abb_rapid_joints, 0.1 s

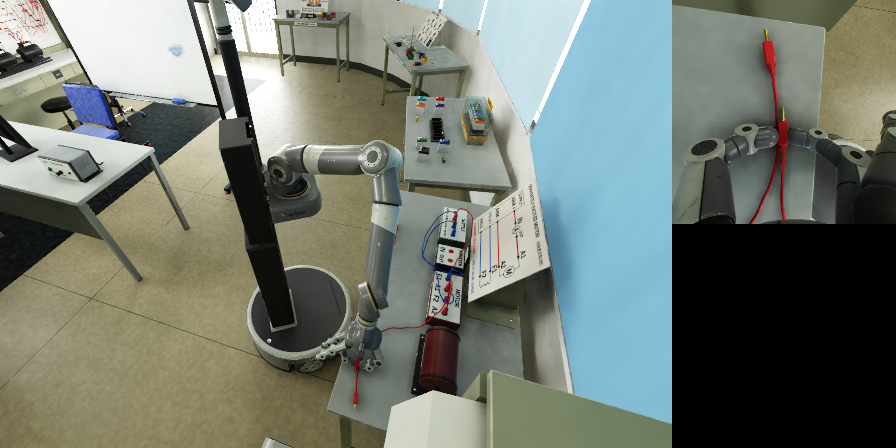R joints 42 66 -43 98 -124 -26 -69, 140 -610 6, -26 -28 -92, -85 53 7, 10, tips 0 -19 157, 30 124 157, 0 14 160, -30 121 160. Torso joints 814. Base. Camera -4 -1007 1062, 16 70 -70, 97 -25 -3
MoveAbsJ [41.8,65.7,-42.9,98.4,-123.8,-26.2,-68.5], vmax, fine, tool0;
g_MoveTo 9.8;
Set_thumb [0.0,-19.0,157.1];
Set_index [30.3,123.9,157.3];
Set_middle [0.0,14.0,159.9];
Set_ring [-30.3,121.1,160.2];
Set_torso [814.5];
Set_base [0.0,0.0,0.0];

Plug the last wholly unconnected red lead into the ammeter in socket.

MoveAbsJ [41.5,65.8,-43.1,98.5,-124.0,-26.6,-68.2], vmax, fine, tool0;
g_MoveTo 0.0;
Set_thumb [0.0,-6.0,150.1];
Set_index [30.3,116.9,163.3];
Set_middle [0.0,-8.0,145.9];
Set_ring [-30.3,115.1,165.2];
